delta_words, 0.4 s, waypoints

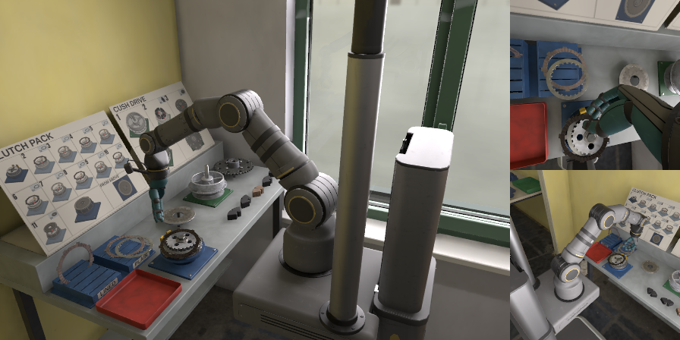R -286 613 1004, 18 73 -66, -20 69 70, 12, tips 13 27 104, 20 51 105, 6 52 105. Base. Camera 744, -1 42 91, 100 2 0

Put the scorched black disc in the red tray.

R right 9 up 8 near 30 tipaway 3 ccw 37 tipleft 1 close 1t500500500i500500500m500500500
